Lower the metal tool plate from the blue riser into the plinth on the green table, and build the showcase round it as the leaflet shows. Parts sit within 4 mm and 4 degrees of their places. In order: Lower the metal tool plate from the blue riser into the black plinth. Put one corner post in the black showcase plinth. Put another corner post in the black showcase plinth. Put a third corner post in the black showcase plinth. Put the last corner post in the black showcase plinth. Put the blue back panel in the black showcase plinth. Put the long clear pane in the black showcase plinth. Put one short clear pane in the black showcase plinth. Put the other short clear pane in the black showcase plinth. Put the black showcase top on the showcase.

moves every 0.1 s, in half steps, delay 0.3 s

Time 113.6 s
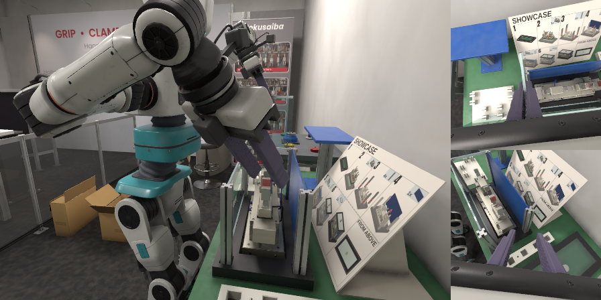C515 R520538347548577542566500425048e427510355 L542519456546589492482500402003e523453535

L500556500
L499572502
L499586502
L500588500498500499500
L500588500
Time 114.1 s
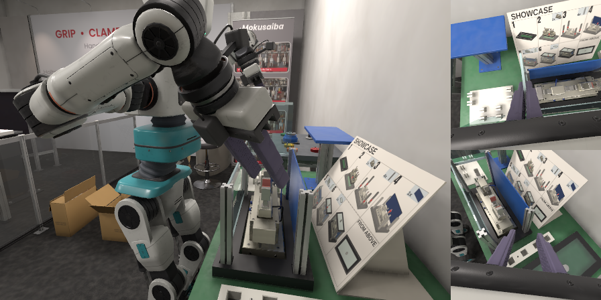C515 R520538347548577542566500425048e427510355 L542528456546589492482500402003e525455534

L499586502
L499580502
L499568502
L500552500e505518480
L500538500500500500526
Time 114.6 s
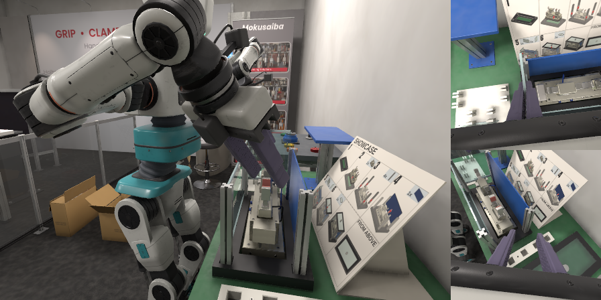C515 R520538347548577542566500425048e427510355 L542552456546588491482500402003e530464528

L500524500
L499516502
hold
hold
hold
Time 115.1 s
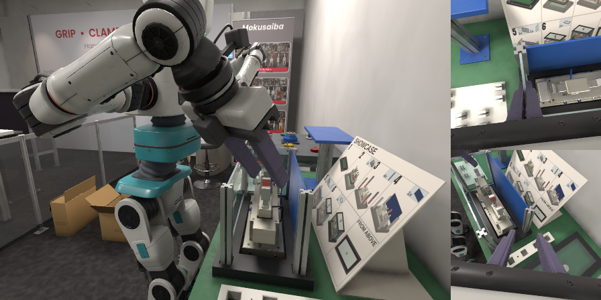C515 R520538347548577542566500425048e427510355 L543564456546588491482500402016e532468525

L500500500
hold
hold
R501502517500498500482 L496484500
R501504540499496502500 L490462501
R501504568497492501500 L485434505
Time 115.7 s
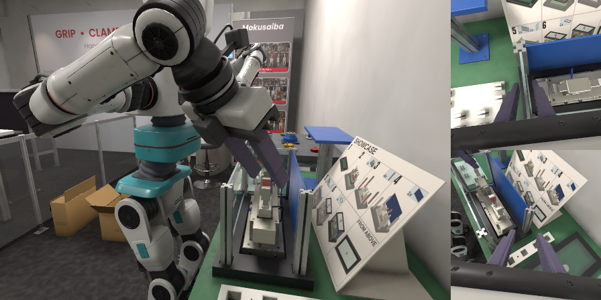C515 R520538347548577542566500425048e427510355 L542564456546588491482500402029e532468524

R503506593497488501500 L484418511500502500500
R504508607499486502500 L497414533500506500500
R504508610499488502500 L513420557500510500500
R505508612497488501500 L524428573499514497500e492474611
R502508613497486501500 L527436579499516497500e488486621
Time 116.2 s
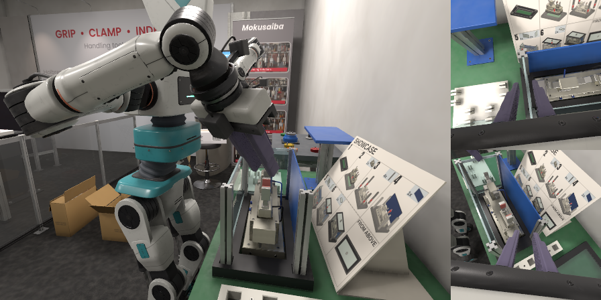C515 R521540367544578545572499431030e423510356 L540547460546588490479499402029e529460533

R502508613499486502500 L529446585501518498500e489504628
R505506612499486502500 L533456589501518498500e487520632
R505506612499486502500 L535470593499520497500e480536635
R505506612499486502500 L536484596499522497500e473554635
R503506611497486501500e558510504 L535500598499524497500e466572631
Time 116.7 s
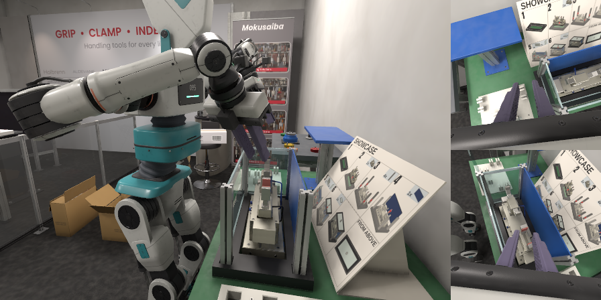C515 R522542397537580547580499440030e426512355 L547530481546587481464499407029e526459567

R503506611497486501500e565508508 L535512598499524497500e457586623
R505506612497486501500 L535520598500524496500e447594613
R505506612499488502500 L535522598500524496500e437598598
R503506611499488502500 L534522595499526497500e430594582
R503506611499486502500 L534522595499526497500
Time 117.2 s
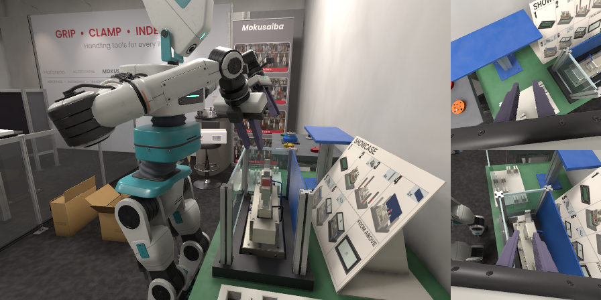C515 R523544428530582549587498451030e443515357 L556530508543585469444499417029e515479602

R503506611497486501500 L533522597499524495500
R503508611497488501500 L533524597500524496500
R503510611499488502500 L531520593499524497500
R504512610499488502500 L528518582499522497500
R504516610497488501500 L521514562499516497500
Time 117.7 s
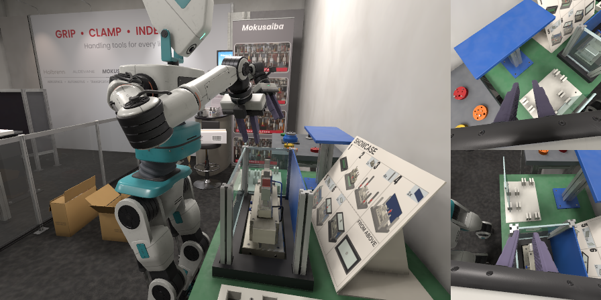C515 R523546462521584550593499463030e469517368 L566537537536583457424499435029e496503619

R504518610498488499500 L515510541501510498500
R504520610500488500500 L507504520501506498500
R505520608499488502500
R506520604499488502500
R505518594498490499500
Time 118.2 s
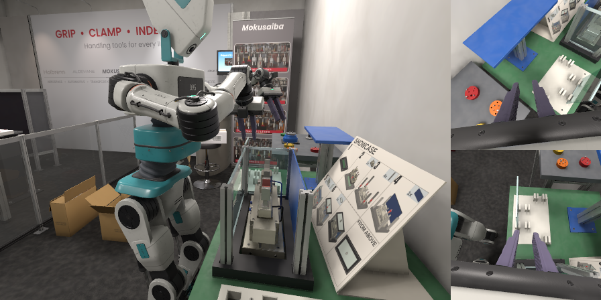C515 R524550489515585550596499473030e490518389 L570540549532582452417500444029e490509621

R504514572500492500500
R503510546500494500500
R502504520
R501500505
hold
